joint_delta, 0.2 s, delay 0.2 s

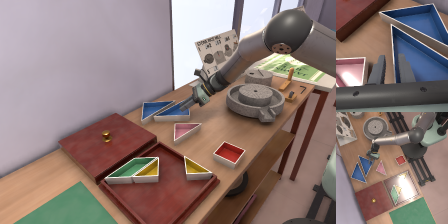R joints -41 60 -50 104 -56 -62 -121, 682 156 78, 58 54 -61, 67 -74 -1, 22. Torso joints 495. Base. Camera 155 775 554, 60 -60 -52, -73 -69 -5

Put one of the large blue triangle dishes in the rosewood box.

R506523513471514511504500 B500500500
